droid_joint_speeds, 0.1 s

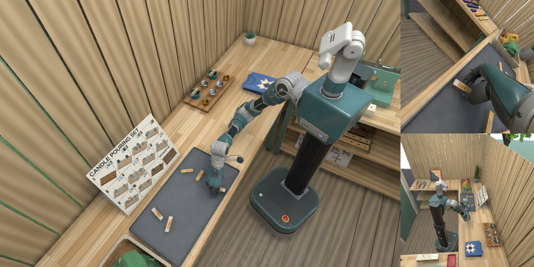R joints 8 32 -16 109 41 -69 -10, 490 -151 28, 0 1 -100, 83 56 0, 15, tips 15 32 125, 23 62 126, 7 61 125, -10 41 61, -22 40 56. Torso joints 697. Base. Camera 835 265 1187, -34 -51 -79, -78 62 -6

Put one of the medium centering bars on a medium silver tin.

[0.13, 0.08, 0.06, 0.21, 0.10, -0.27, 0.15, 1.00, 0.000, 0.000, 0.000, 0.000, 0.000, 0.000, 0.000, 0.000, 0.000, 0.000, 0.000, 0.000, 0.000, 0.000, 0.000, 0.000, 0.000, 0.000, 0.00]
